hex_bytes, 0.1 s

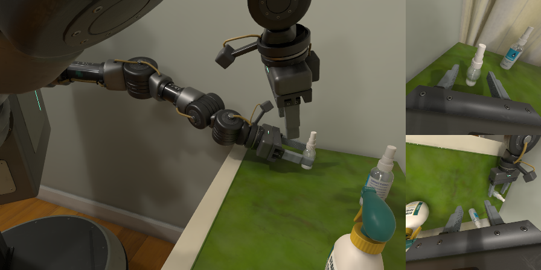R 149 170 413, 27 93 26, 2 -28 96, 50. L 263 325 569, 95 24 -21, -21 0 -98, 65. Camera 964, 0 44 90, 100 -1 0

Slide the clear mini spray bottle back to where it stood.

8008008008008008008C780E8027CC8498007ED68D
